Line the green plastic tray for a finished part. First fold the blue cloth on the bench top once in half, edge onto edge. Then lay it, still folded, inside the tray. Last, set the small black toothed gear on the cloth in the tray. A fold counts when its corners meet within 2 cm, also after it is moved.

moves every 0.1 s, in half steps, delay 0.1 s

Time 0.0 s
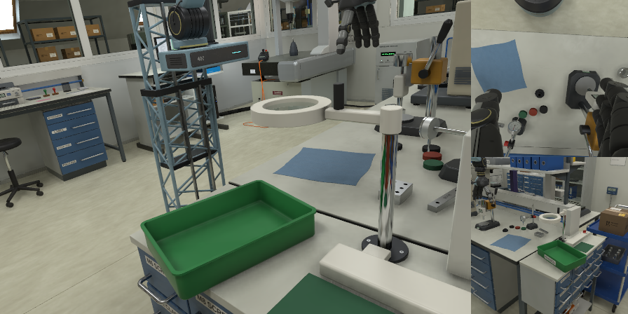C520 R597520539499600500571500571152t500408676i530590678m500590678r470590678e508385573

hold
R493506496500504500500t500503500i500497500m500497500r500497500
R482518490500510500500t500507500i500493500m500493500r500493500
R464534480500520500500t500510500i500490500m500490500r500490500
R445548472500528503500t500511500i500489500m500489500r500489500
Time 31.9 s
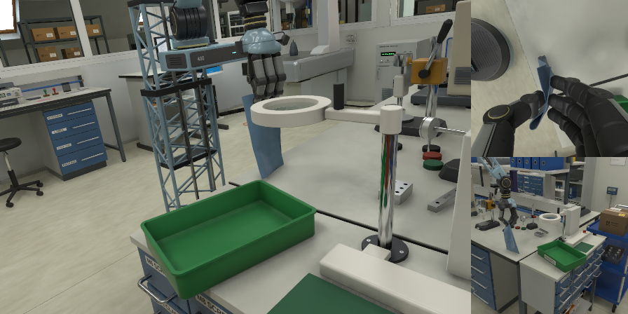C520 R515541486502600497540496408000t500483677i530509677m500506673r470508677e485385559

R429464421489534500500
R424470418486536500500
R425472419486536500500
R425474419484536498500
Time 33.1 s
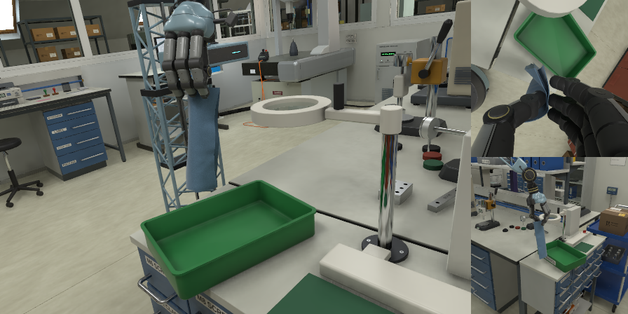C520 R472526432489596474466471411000t500483677i530509677m500506673r470508677e484395546

R445502400486536508500
R447504401486534508500
R447504401486534508500
R447504401486536508500
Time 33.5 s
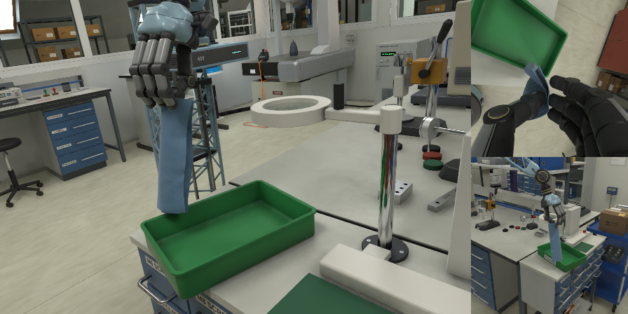C520 R461526411476592470446462425000t500483677i530509677m500506673r470508677e489410535

R447504401487536510500
R451506409487532510500
R453506414487530507500
R463520430489526505500
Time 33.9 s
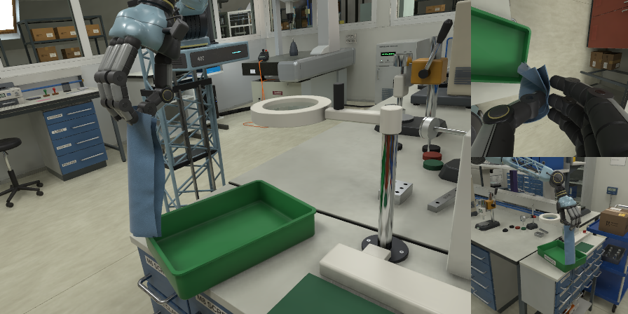C520 R449527391463588470431453445000t500483677i530509677m500506673r470508677e490431521

R474544444491522506500
R491556464493512504500
R500552486
R506530500
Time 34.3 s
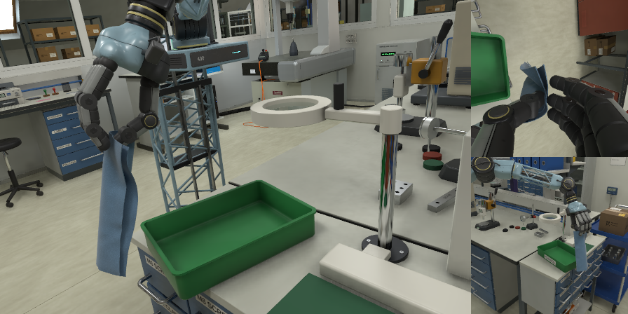C520 R444534379456585472425448459000t500483677i530509677m500506673r470508677e484453512

hold
R500502500500500500500
hold
hold
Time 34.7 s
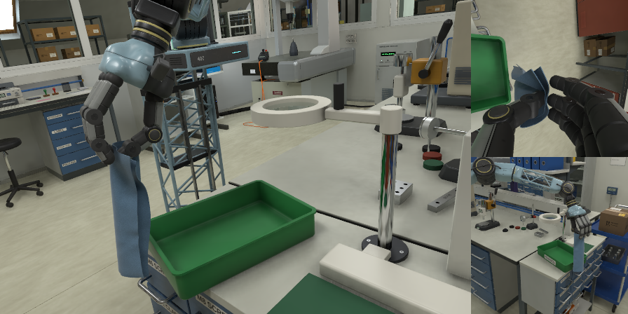C520 R444538379456585471425447459000t500483677i530509677m500506673r470508677e485455512

R503500500
hold
hold
hold
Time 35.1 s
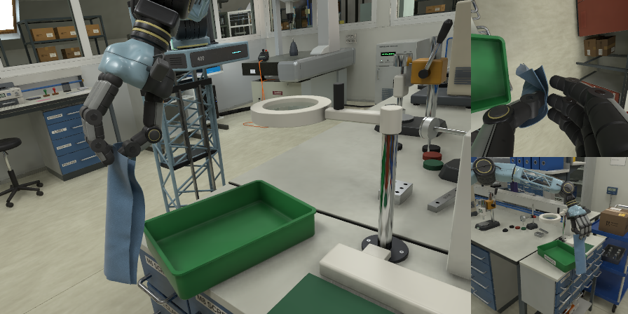C520 R444538379456585471425447459000t500483677i530509677m500506673r470508677e484455512

hold
hold
hold
hold
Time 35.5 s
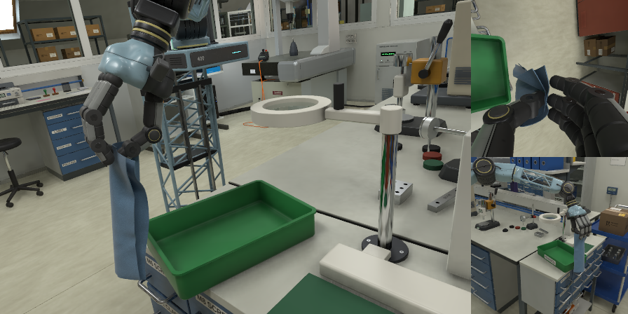C520 R444538379456585471425447459000t500483677i530509677m500506673r470508677e484455512

hold
hold
hold
hold
